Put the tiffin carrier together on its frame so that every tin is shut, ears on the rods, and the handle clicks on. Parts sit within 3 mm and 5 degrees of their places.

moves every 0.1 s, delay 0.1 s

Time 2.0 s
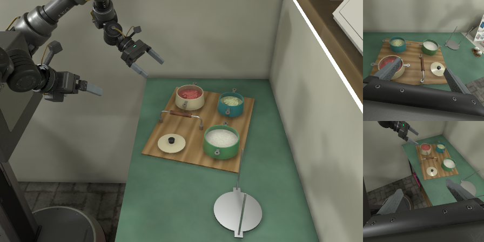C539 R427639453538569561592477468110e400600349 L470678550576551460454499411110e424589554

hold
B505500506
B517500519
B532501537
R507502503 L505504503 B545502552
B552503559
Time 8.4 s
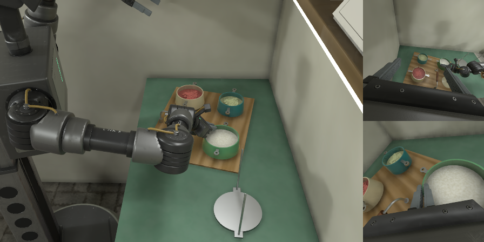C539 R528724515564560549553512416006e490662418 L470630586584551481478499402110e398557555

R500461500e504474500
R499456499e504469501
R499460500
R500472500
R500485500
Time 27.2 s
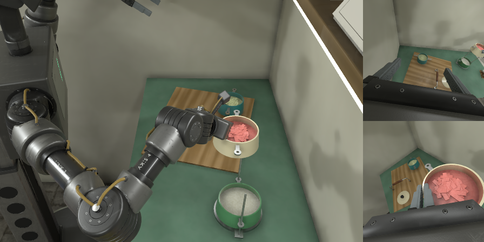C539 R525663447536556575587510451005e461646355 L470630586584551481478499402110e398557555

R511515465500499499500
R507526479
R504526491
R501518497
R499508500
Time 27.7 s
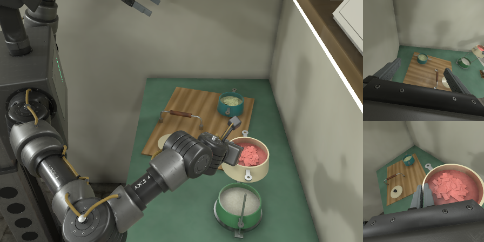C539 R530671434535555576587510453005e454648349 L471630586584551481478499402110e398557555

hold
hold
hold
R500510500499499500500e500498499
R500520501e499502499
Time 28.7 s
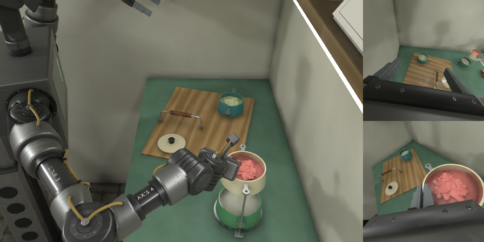C539 R530686434534556576588510453005e453652349 L470630586584551481478499402110e398557555

R500511500
R500517500
R500525500
R500533500
R500535500
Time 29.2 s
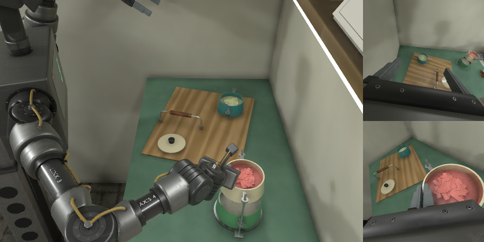C539 R530696434534556575588510453005e452655349 L470630586584551481478499402110e398557555

R499531500
R499525500
R500516500
R500509500
R499504500
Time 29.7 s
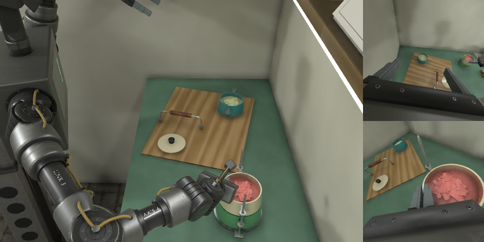C539 R530709434534556575588510453005e452660349 L470630586584551481478499402110e398557555

hold
hold
R500499500
hold
R500500500500500500514
R500500500500500500513
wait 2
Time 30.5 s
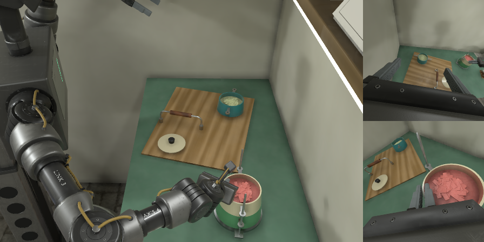C539 R530710434534556576588510453015e452661350 L470630586584551481478499402110e398557555

hold
hold
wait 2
R500487500
R500474501
R500464508
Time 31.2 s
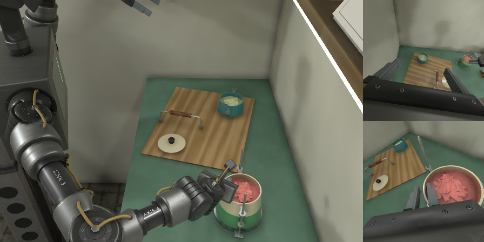C539 R530707434534556575588510453018e452660349 L470630586584551481478499402110e398557555

R499462518500501500500
R500475535500502500500
R502491549500502500500
R502501557500502500500e530507528
R503502557500503500500
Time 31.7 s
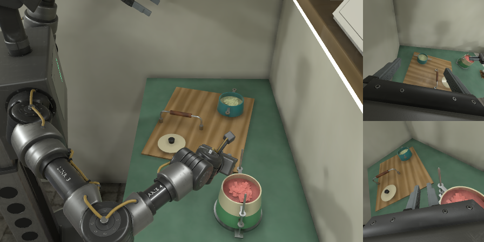C539 R530695450536556575586510451018e459658354 L470630586584551481478499402110e398557555

R501501558500503500500
R501501557500503500500
R501501557
R501502556500502500500
R502502556500503500500
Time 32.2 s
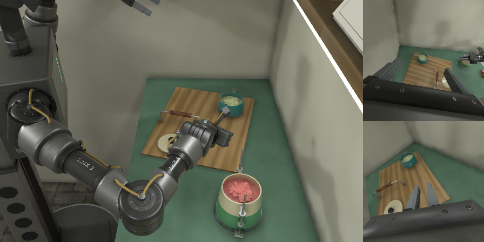C539 R532696480539556573584510447018e474662372 L470630586584551481478499402110e398557555

R502501556501503500500
R501501556501503500500
R501501557500503500500
R501501557500503500500
R501501557500503500500
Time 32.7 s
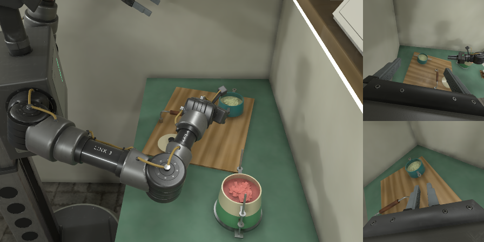C539 R533697506542556571582511443018e485666397 L470630586584551481478499402110e398557555

R501502556500503500500e509499554
R502501556500503500500e506497554
R502501555501503500500e502498555
R501502556501503500500
R503505554500503499500
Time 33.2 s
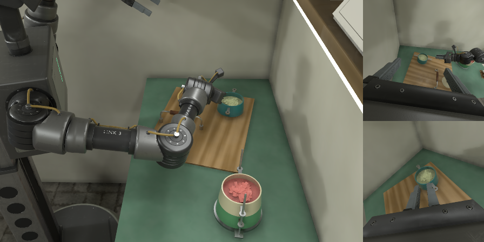C539 R534698539546556569578512439018e490665426 L470630586584551481478499402110e398557555

R505509551
R508514545500502500500
R510519539
R511522532
R512524525
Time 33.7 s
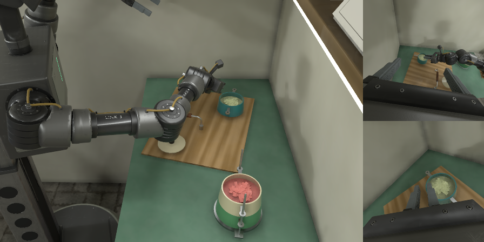C539 R537705563548556568577512437018e485665454 L470630586584551481478499402110e399557555

R512522518501501499500
R510518512
R506511506
R502504501500500500500
R501500499
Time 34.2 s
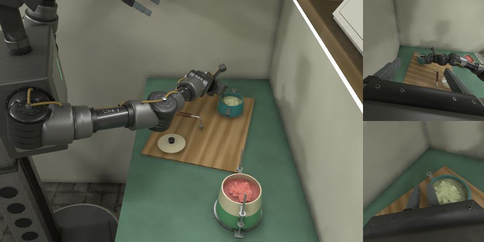C539 R541713571548555568576512436018e479667468 L470630586584551481478499402110e399557555

hold
hold
R500511500
R501521500
R500526500
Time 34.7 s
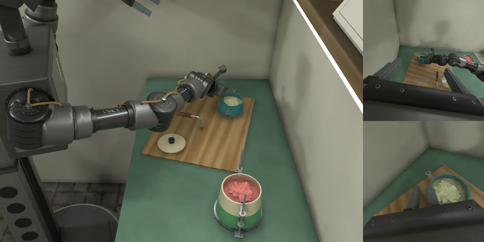C539 R542716571548556568576512436018e478668469 L470630586584551481478499402110e399557555

R500521500
R500513499
hold
hold
R500500500500500501482
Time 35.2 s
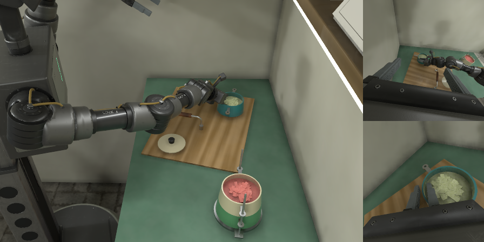C539 R542723570548555568576512436018e475672471 L470630586584551481478499402110e399557555

hold
hold
hold
hold
hold
hold
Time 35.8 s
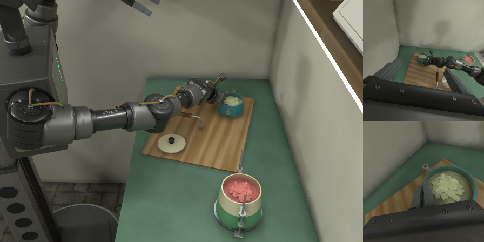C539 R542723571548556568576513436006e475672472 L470630586584551481478499402110e399557555

R499500500500500499500
hold
hold
R500500500
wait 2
R500488500
R500475500
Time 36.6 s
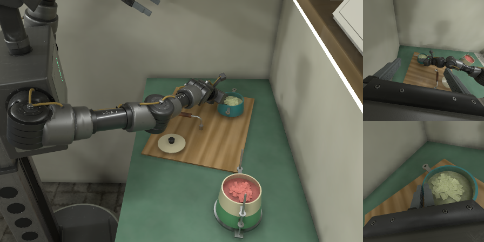C539 R542723571548555568576512436006e475672471 L470630586584551481478499402110e399557555

R500461500
R499457500500500500500
R499462499
R500473499
R500486500
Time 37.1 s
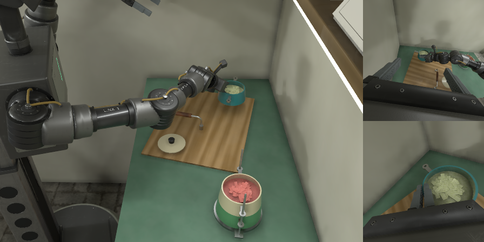C539 R542707570548556568576512436006e480664467 L470630586584551481478499402110e399557555

hold
hold
hold
R495491494
R490482486
